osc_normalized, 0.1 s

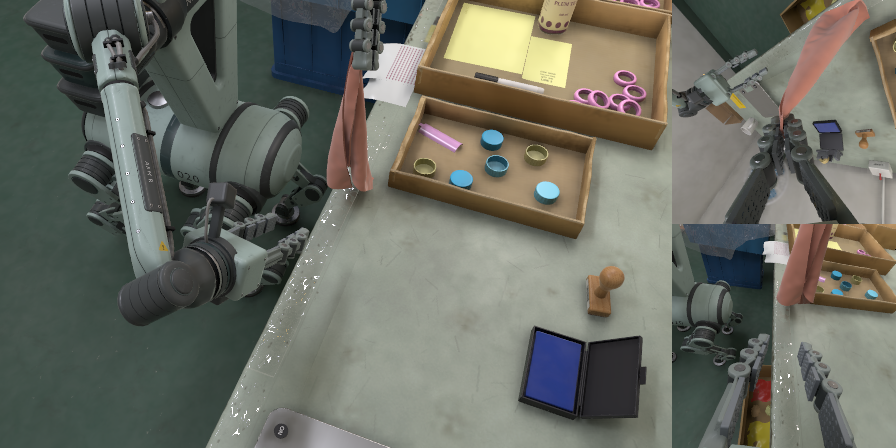R 498 -481 874, 13 81 -57, 99 -15 0, 39. L 552 -309 1052, 18 -62 -77, 38 76 -52, 2. Camera 724 -878 1500, -21 56 -80, 94 35 0

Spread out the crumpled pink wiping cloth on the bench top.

[0.042, 0.082, -0.021, 0.001, 0.000, 0.080, 0.03, 0.000, 0.000, 0.000, 0.000, 0.000, 0.000, 1.00]
